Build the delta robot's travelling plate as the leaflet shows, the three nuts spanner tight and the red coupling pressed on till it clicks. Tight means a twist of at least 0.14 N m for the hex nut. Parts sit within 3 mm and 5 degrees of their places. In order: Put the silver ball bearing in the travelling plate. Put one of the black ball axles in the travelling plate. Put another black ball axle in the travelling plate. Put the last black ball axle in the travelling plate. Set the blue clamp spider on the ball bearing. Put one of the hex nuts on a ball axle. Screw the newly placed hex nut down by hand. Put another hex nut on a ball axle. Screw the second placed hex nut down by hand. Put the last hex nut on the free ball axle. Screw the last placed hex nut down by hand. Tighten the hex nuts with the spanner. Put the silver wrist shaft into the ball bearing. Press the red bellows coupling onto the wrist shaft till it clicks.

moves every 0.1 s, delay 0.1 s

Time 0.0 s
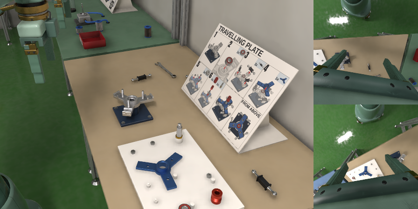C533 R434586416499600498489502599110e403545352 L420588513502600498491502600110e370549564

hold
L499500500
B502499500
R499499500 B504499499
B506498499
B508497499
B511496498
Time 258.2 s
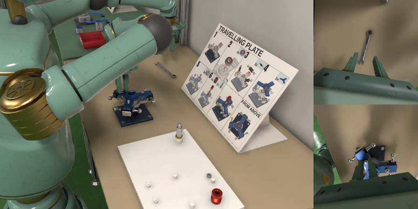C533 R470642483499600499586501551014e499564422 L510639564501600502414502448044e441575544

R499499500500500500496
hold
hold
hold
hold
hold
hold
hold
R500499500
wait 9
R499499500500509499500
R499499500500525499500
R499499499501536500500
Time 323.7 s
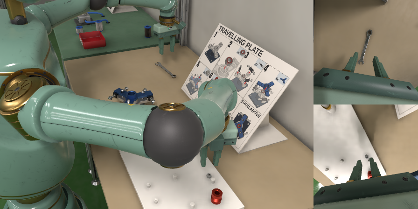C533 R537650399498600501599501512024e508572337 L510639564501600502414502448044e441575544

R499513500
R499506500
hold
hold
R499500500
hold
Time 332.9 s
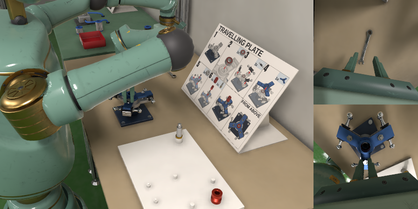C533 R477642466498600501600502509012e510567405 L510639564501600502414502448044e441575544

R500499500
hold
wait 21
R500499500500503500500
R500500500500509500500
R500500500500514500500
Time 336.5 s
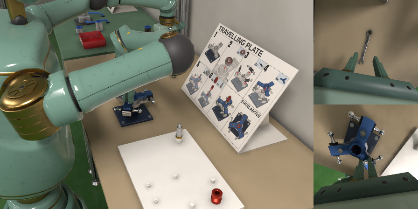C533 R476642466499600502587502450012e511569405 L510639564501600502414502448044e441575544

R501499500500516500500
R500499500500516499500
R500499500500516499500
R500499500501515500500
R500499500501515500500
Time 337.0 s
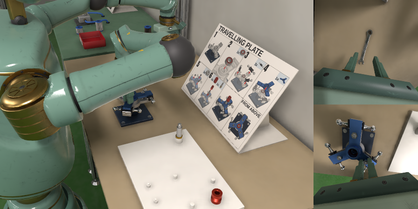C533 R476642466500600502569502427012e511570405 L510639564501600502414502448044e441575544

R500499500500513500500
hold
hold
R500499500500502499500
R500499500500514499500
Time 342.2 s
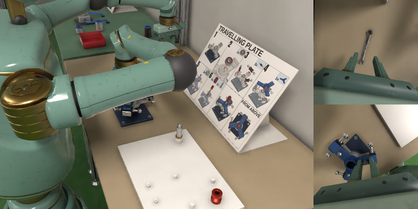C533 R476642466502600501497501400021e513579404 L510639564501600502414502448044e441575544

R499500500500468500500
R499500500500469500500
R500499499500469500500
R500499499500468500500
R500499499500468500500
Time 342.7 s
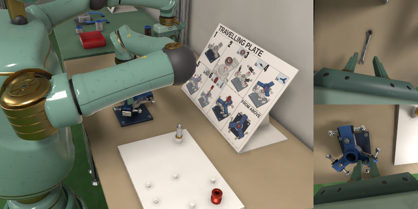C533 R476642466501600502552501415021e512575405 L510639564501600502414502448044e441575544

R499500500500469500500
R499500500500469500500
R499500500500469500500
R500499500500469500500
R500499500501468500500
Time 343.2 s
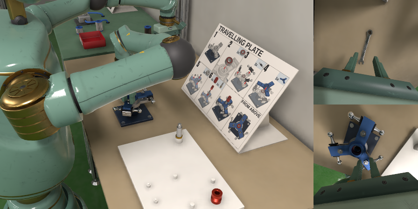C533 R476642466500600502590501457021e511572405 L510639564501600502414502448044e441575544

R499499499501469500500
R499499499500469500500
R500499500500475500500
R500500500500486500500
R500500499
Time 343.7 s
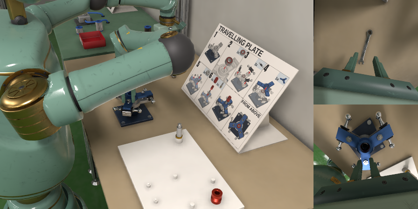C533 R477642466499600502600501508021e511569405 L510639564501600502414502448044e441575544

hold
hold
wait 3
R500499500500500500495
hold
R499500500500500500495
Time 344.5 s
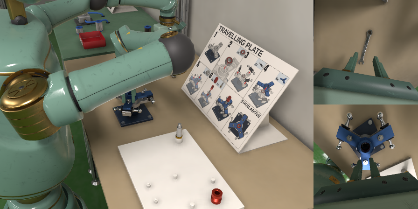C533 R477642466499600502600501509016e511569405 L510639564501600502414502448044e441575544

hold
R500500500500500500496
hold
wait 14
R500500499500508500500
R500500499500523500500
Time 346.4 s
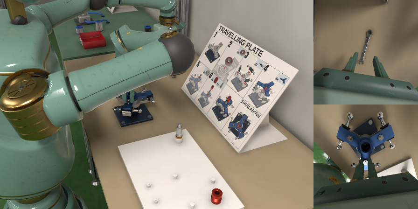C533 R477642466498600502600501508012e511569405 L510639564501600502414502448044e441575544

R500500499500535500500
R500499500500540500500
R499499500500541500500
R499499500500541500500
R499499500500541500500
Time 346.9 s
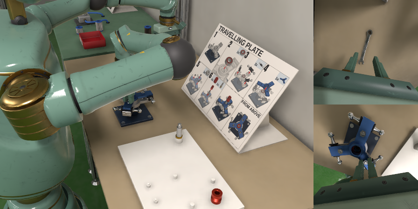C533 R476642466500600502583502445012e511572405 L510639564501600502414502448044e441575544

R499499499500540500500
R499499499500540500500
R499499500500540500500
R499499500500541500500
R499499500500541500500
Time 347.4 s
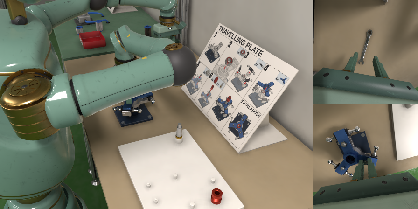C533 R476642466502600502517502401012e512577405 L510639564501600502414502448044e441575544

R499499500500541501500
R499499500500540501500
R499499499500540500500
R500499499500541500500
R500499499500540501500
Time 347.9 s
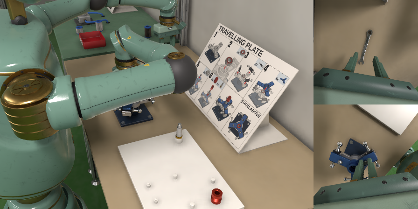C533 R476642467502600501451502413012e513581404 L510639564501600502414502448044e441575544

R499499500500541501500
R499500500500541500500
R499500500500540500500
R500500500500540500500
R500499499500533500500
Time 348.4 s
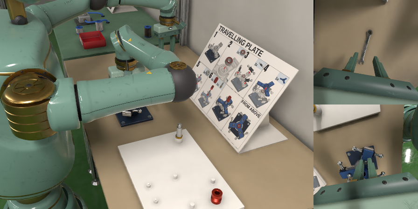C533 R476642467502600499405501469012e513587404 L510639564501600502414502448044e441575544

R500499499500518500500
hold
hold
R500499499500500500515
R500499499500500500509
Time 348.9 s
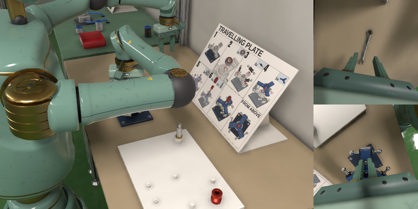C533 R476642467501600499400501492015e513591404 L510639564501600502414502448044e441575544

hold
R499500500
hold
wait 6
R499500499500494500500
R499500500500482500500
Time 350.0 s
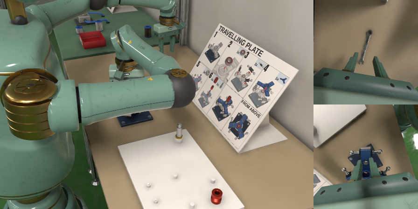C533 R476642467501600499400501492021e513591404 L510639564501600502414502448044e441575544

R500499500500472500500
R500499500500469500500
R499499499500469500500
R499500499500469500500
R500499500500468499500
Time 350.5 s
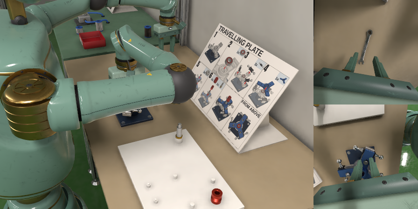C533 R476642467502600499414501448021e513587404 L510639564501600502414502448044e441575544

R500499500500469500500
R499499500500469500500
R499500499500469500500
R500500500501468500500
R500499500501468500500
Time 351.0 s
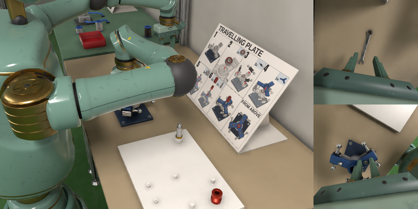C533 R476642467502600500457501410021e513582404 L510639564501600502414502448044e441575544

R500499499500469500500
R499499500500469500500
R499499500500469500500
R500500500500469500500
R500500500500469500500
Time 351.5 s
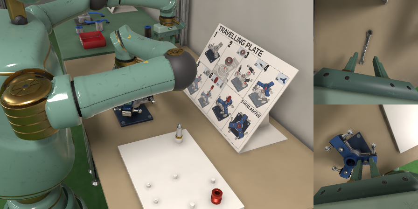C533 R476642466501600502519502402021e512577404 L510639564501600502414502448044e441575544

R499499500500468500500
R499499500500468500500
R500499499500469500500
R500500499501469500500
R500500500501469500500
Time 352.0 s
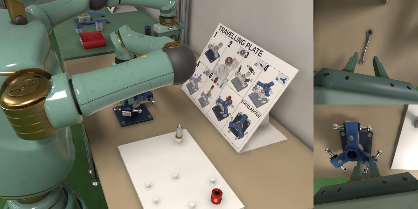C533 R476642466500600502566502425021e512574405 L510639564501600502414502448044e441575544

R499499500500469499500
R499499500500469499500
R499499499500468500500
R500500499500468500500
R500500499500469500500
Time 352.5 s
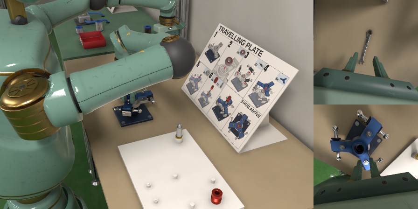C533 R476642466499600502596501473021e511571405 L510639564501600502414502448044e441575544

R499499500500475500500
R499499500500487500500
R500499500500496500500
hold
hold
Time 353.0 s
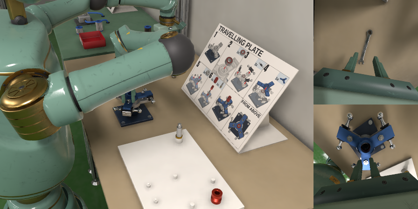C533 R477642466499600502600501508021e511569405 L510639564501600502414502448044e441575544

R499500499
hold
hold
hold
R500499500500500500495
hold
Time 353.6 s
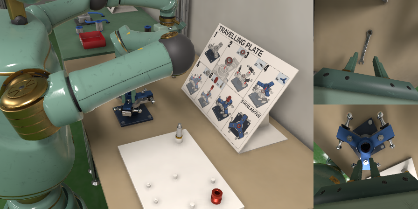C533 R477642466498600502600501508021e511569405 L510639564501600502414502448044e441575544

R499500500500500500495
R499500499
R499500499500500500496
hold
hold
hold
hold
hold
R500500500
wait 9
R500499500500508500500
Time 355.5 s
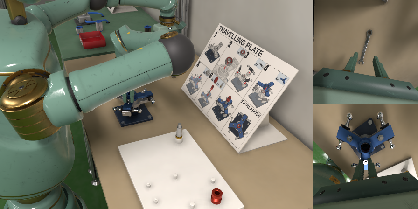C533 R477642466498600502600501508012e511569405 L510639564501600502414502448044e441575544

R500499500500523500500
R500499500500535500500
R500499500500540500500
R500500500500541500500
R500500500500540500500
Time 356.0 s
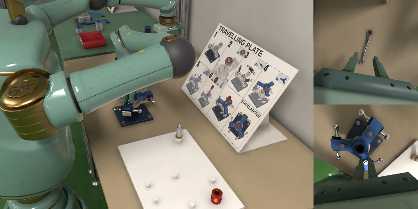C533 R476642466499600502593502464012e511571405 L510639564501600502414502448044e441575544

R500499500500540500500
R500499500500541500500
R500499499500541500500
R500499499500541500500
R500499499500540500500
